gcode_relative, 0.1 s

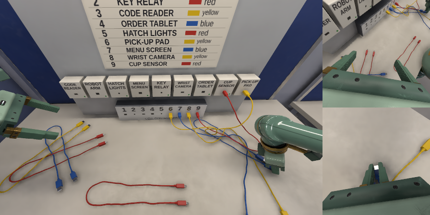R 315 -450 16, -30 -40 -87, -80 60 0, 14. L 425 316 215, 29 -57 -77, -89 -45 0, 110. Base. Head -3 44. Camera 170 -4 504, 72 -4 -70, -5 -100 0

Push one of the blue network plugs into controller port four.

T1 G91 G1 X-3.7 Y-3.4 Z0.0 A0.0 B0.0 C0.0 S0.0
